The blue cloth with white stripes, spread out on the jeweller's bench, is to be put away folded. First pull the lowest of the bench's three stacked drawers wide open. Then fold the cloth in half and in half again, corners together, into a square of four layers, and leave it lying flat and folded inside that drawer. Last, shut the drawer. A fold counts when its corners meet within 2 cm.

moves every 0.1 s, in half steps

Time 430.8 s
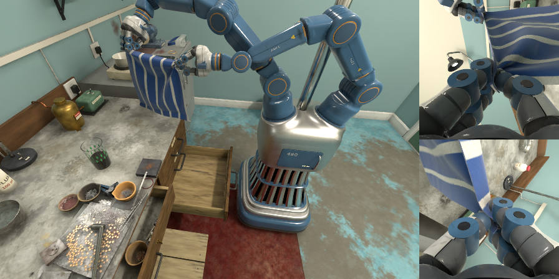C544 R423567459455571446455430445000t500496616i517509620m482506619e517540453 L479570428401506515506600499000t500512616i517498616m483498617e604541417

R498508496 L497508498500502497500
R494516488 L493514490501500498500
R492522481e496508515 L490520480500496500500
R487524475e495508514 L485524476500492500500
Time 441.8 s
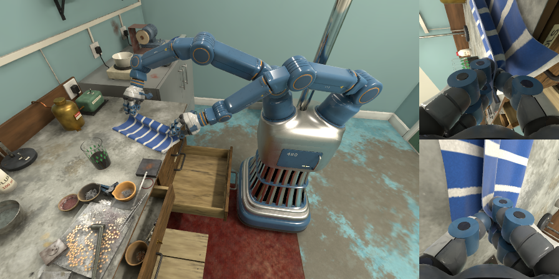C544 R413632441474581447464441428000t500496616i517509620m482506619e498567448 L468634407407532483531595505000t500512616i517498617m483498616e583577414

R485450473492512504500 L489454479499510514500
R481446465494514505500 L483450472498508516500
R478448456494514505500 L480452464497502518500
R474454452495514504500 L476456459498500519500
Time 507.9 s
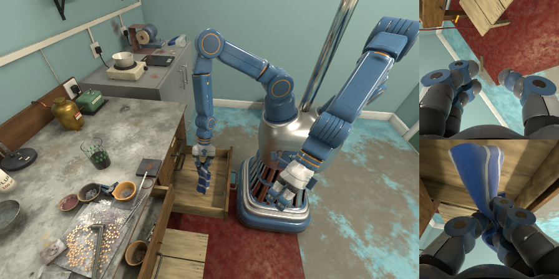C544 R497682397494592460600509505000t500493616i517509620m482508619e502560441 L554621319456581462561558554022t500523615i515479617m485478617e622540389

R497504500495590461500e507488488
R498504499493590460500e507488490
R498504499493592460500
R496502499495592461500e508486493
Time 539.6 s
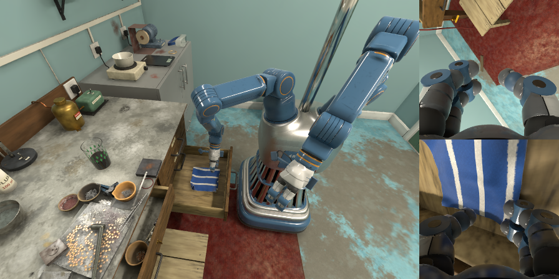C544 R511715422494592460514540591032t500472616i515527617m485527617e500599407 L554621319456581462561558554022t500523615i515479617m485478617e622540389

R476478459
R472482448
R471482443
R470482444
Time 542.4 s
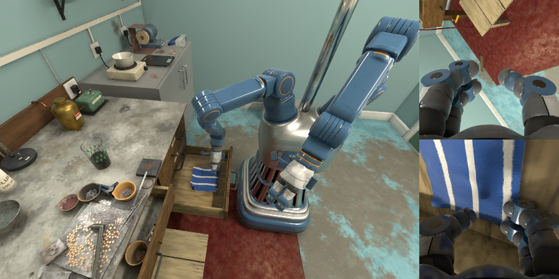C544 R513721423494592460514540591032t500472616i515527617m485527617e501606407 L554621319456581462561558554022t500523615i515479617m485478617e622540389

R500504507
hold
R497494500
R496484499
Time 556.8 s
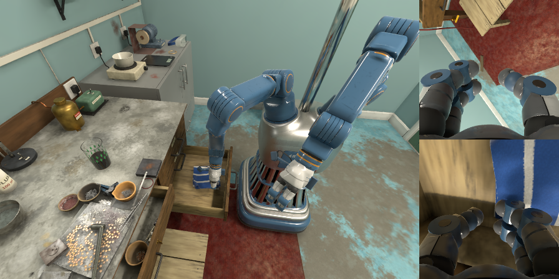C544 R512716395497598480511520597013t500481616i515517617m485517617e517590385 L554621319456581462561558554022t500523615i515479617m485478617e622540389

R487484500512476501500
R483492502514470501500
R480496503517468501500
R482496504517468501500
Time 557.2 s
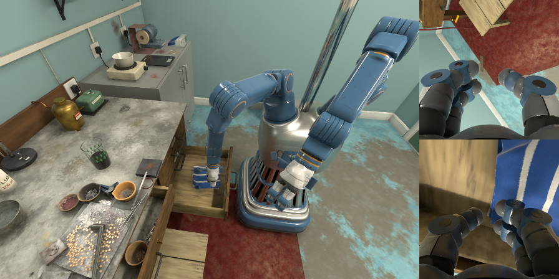C544 R509712396499599490489510599014t500481616i515517617m485517617e518585385 L554621319456581462561558554022t500523615i515479617m485478617e622540389

R483496502516468502500
R482496501516468502500
R480496500516468502500e510482497
R479496501516468505500e511482496
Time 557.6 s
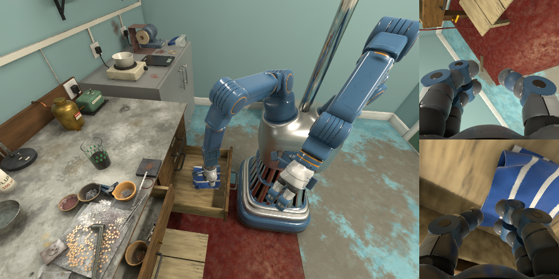C544 R505711397498600502465498594014t500481616i515517617m485517617e518582386 L554621319456581462561558554022t500523615i515479617m485478617e622540389

R478498503515468507500e519488485
R476498502514468508500e532496472
R474502501514468508500e551504453
R472502501513468510500e564514443
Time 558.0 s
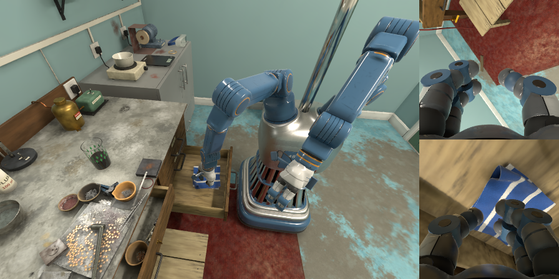C544 R501710398491599510446487583014t500481616i515517617m485517617e521583382 L554621319456581462561558554022t500523615i515479617m485478617e622540389

R472500501511468511500
R472500501511468511500
R472502501511468511500
R472502501511468511500
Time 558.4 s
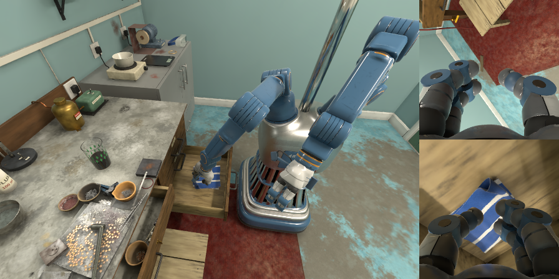C544 R496709399480597515429475566014t500481616i515517617m485517617e534589372 L554621319456581462561558554022t500523615i515479617m485478617e622540389

R473500499511468511500
R476502499510472510500
R482502501507480508500
R487502500506486505500
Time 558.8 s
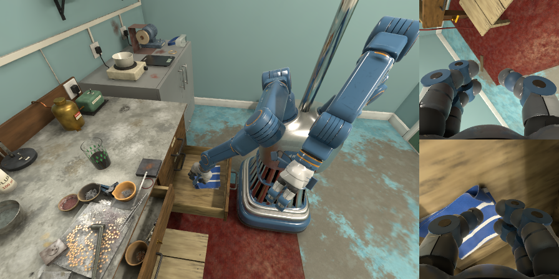C544 R490709399469593517419464546014t500481616i515517617m485517617e546598366 L554621319456581462561558554022t500523615i515479617m485478617e622540389

hold
hold
hold
R503514502500498503500
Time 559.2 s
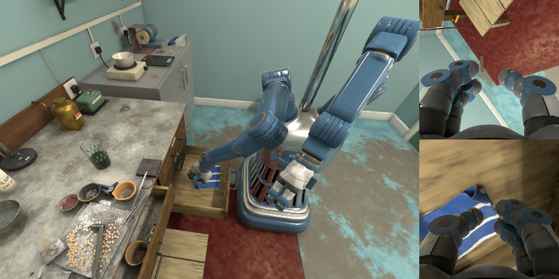C544 R489709399466593518417462541014t500481616i515517617m485517617e547599365 L554621319456581462561558554022t500523615i515479617m485478617e622540389

R506522505502494504500
R508532506502492507500
R505538504504492508500
R497536500504494505500
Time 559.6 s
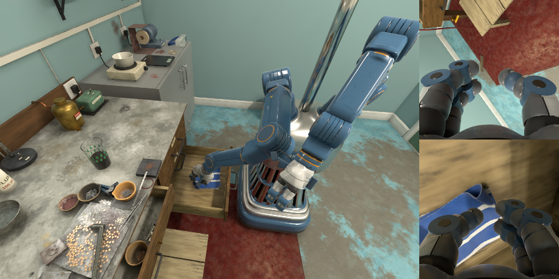C544 R491714401461590518417457536014t500481616i515517617m485517617e556611363 L554621319456581462561558554022t500523615i515479617m485478617e622540389

R489530491500496503500
R481522488
R479514489
R479510489
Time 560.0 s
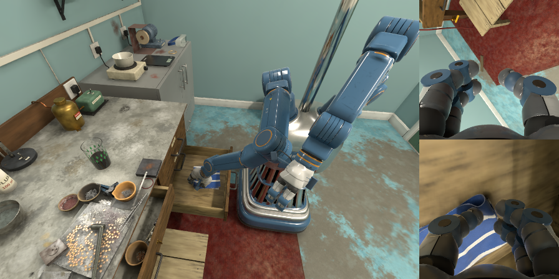C544 R488718399459590517417456535014t500481616i515517617m485517617e554615364 L554621319456581462561558554022t500523615i515479617m485478617e622540389

R479510489
R479510489
R480512490
R485514493
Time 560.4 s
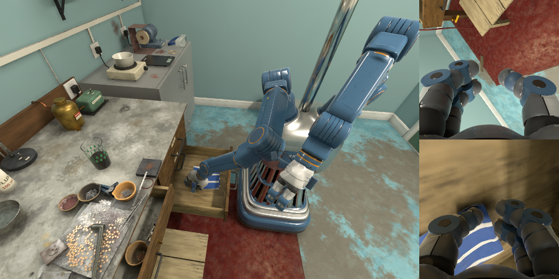C544 R484720397459590517417456535014t500481616i515517617m485517617e549614366 L554621319456581462561558554022t500523615i515479617m485478617e622540389

R491514496
R494512498
R497510498
Rt500500499
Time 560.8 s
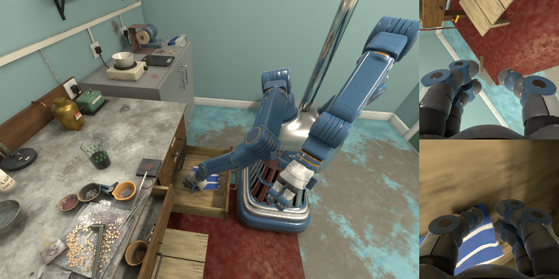C544 R482722396459590517417456535013t500481616i515517617m485517617e547615367 L554621319456581462561558554022t500523615i515479617m485478617e622540389

R498504499
R498496499
R501484498
R507472498501504498500
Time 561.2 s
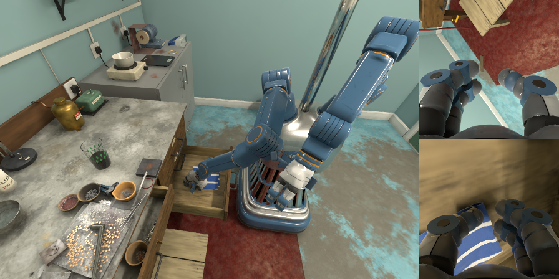C544 R483719396460590517417456535013t500481615i515517617m485517617e548613366 L554621319456581462561558554022t500523615i515479617m485478617e622540389

R513466500502510497500
R522466504502516494500
R529470505500520493500
R525480504500518493500
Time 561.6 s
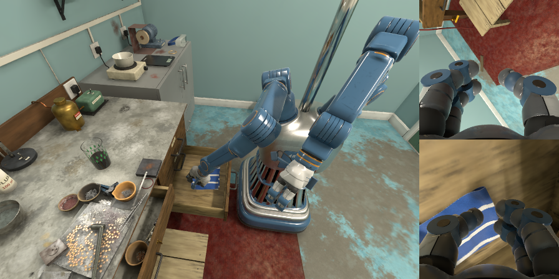C544 R488712397465591522420459543013t500481615i515517617m485517617e543598367 L554621319456581462561558554022t500523615i515479617m485478617e622540389

R517490501502514494500
hold
R500502497
hold
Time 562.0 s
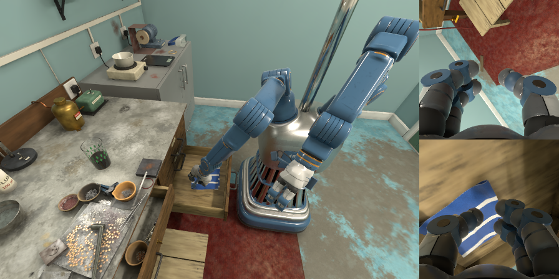C544 R490710397468592524422460548013t500481615i515517617m485517617e536592370 L554621319456581462561558554022t500523615i515479617m485478617e622540389

hold
hold
hold
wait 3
R502504497500506497500
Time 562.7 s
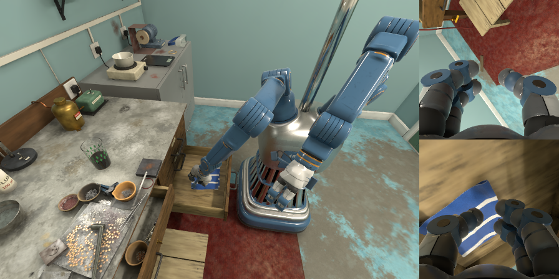C544 R490710397469592525422460548013t500481615i515517617m485517617e536591371 L554621319456581462561558554022t500523615i515479617m485478617e622540389

R507504498500512497500
R511504499500518497500
R518506499501524496500e461474531
R523506500501530496500e463476532
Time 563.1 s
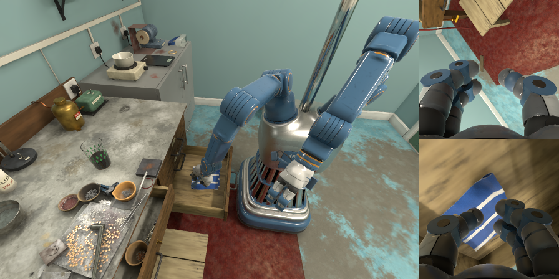C544 R493710397474592528428462558013t500481615i515517617m485517617e526587378 L554621319456581462561558554022t500523615i515479617m485478617e622540389

R526504499502534494500e471478528
R526504499500534493500e476482525
R526504499500532493500e479490521
R526506499500534493500e484488518
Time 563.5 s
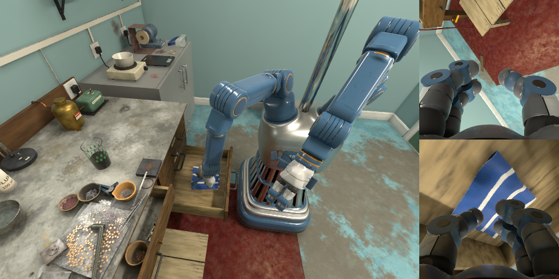C544 R500710398488593534446465576013t500481615i515517617m485517617e518585385 L554621319456581462561558554022t500523615i515479617m485478617e622540389

R527506498501534496500e486494515
R528508499501532496500e487498513
R528510499501532496500e494498508
R528512496501534496500e496500505
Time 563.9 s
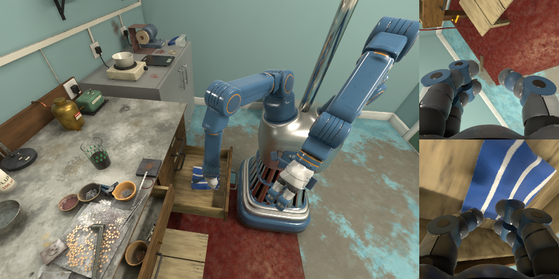C544 R507711398500593536466466588013t500481615i515517617m485517617e514586389 L554621319456582462561558554022t500523615i515479617m485478617e622540389

R528512496501534496500e491504508
R528514496501534496500e490504510
R530514497500534493500
R528512496499530494500
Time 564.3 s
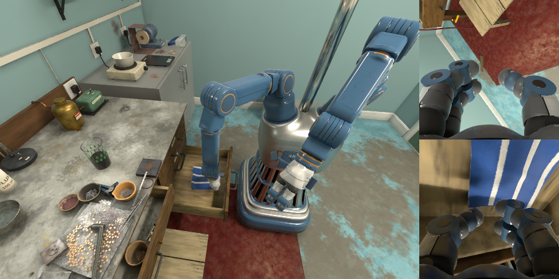C544 R514713397513593535489466593013t500481615i515517617m485517617e511588392 L554621319456582462561558554022t500523615i515479617m485478617e622540389

R522510497501528496500e489500514
R517508498502522497500e488500516
R510506497501512498500e494500508
R504506498500506500500
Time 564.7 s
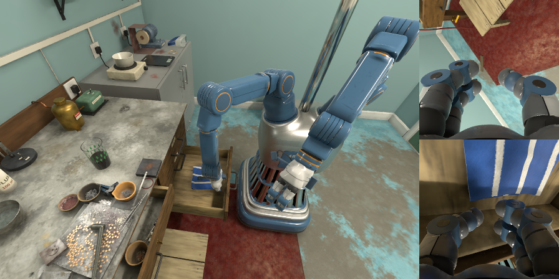C544 R517714397519592534502465594013t500481615i515517617m485517617e507590396 L554621319456581462561558554022t500523615i515479617m485478617e622540389

hold
hold
hold
R497508498500500497500
R497516498499500494500
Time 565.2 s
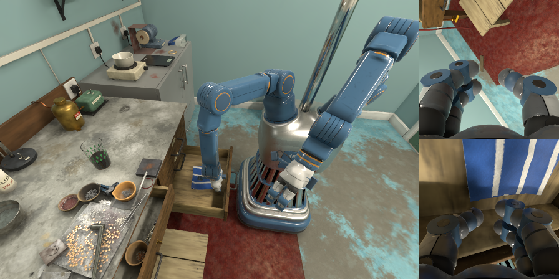C544 R517714397519592533502466594013t500481615i515517617m485517617e507591397 L554621319456581462561558554022t500523615i515479617m485478617e622540389

R495526496499502492500
R495532496499502492500
R495532496500502493500
R495528496
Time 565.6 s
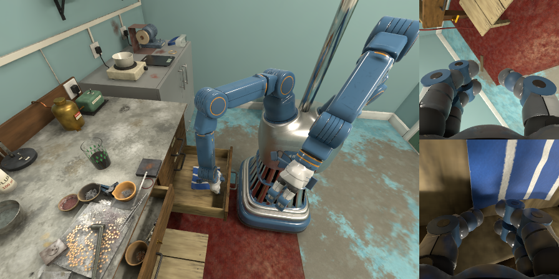C544 R517720396525591533501466594013t500481615i515517617m485517617e504598400 L554621319456581462561558554022t500523615i515479617m485478617e622540389

R497522498498500499500e495514506
R497516498498500499500e495506506
R498512499
Rt500499501
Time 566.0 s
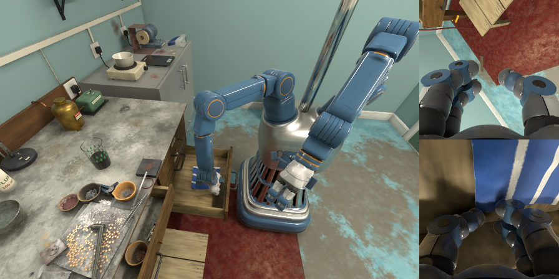C544 R516723396526591532501467594012t500483615i515517617m485517617e503601402 L554621319456581462561558554022t500523615i515479617m485478617e622540389

Rt500498502
R500506500
R499498502t500497502
R499490502t500496502
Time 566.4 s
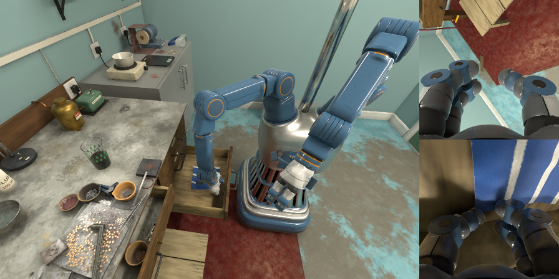C544 R517722396526591532501467594013t500482616i515517617m485517617e503601402 L554621319456581462561558554022t500523615i515479617m485478617e622540389

R496478505
R495470514498500503500t500499500
R497474533497502508500t500501499
R495482552496504509500
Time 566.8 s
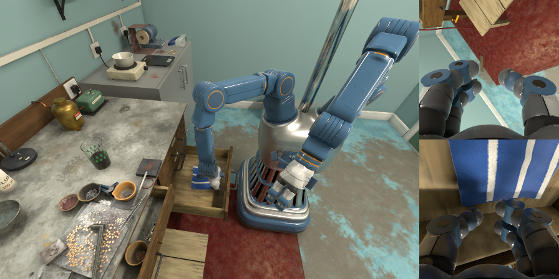C544 R516716400523592531503468595014t500480616i515517617m485517617e503593403 L554621319456581462561558554022t500523615i515479617m485478617e622540389

R495492569493506512500t500501500
R495498579492506514500
R496500578492506514500
R495500569492506514500
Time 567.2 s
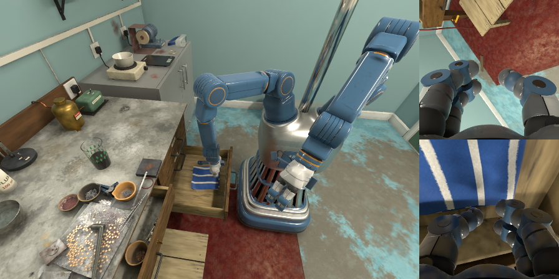C544 R516714419514596523511476596013t500481616i515517617m485517617e504587403 L554621319456581462561558554022t500523615i515479617m485478617e622540389

R494498551494504511500
R494500534495502506500
R495502516
hold
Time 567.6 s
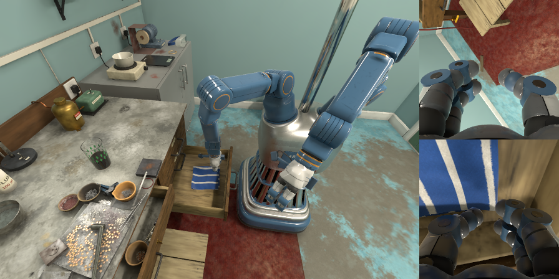C544 R515714425510598519514479597013t500481616i515517617m485517617e507587397 L554621319456581462561558554022t500523615i515479617m485478617e622540389

hold
hold
R500510503499500502500
R501516508495500504500
R500522513491500508500
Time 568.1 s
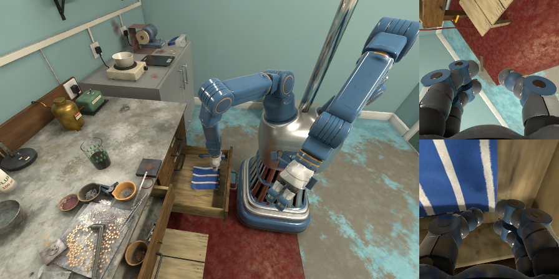C544 R516715426508598518514481597013t500481616i515517617m485517617e509589395 L554621319456581462561558554022t500523615i515479617m485478617e622540389

R501526518487500510500
R499528517488500509500
R499526514492500507500
R500520510
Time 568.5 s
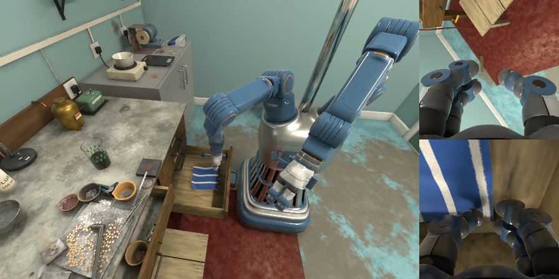C544 R516720430502600510515490598013t500481616i515517617m485517617e513599388 L554621319456581462561558554022t500523615i515479617m485478617e622540389

R501512508
R500508510
R501506511
R501506511
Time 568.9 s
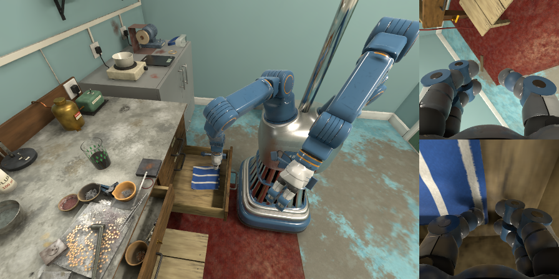C544 R517722432501600509515491598013t500481616i515517617m485517617e513602389 L554621319456581462561558554022t500523615i515479617m485478617e622540389

R500504513
R499504512
R498502509
R499500504500500500500
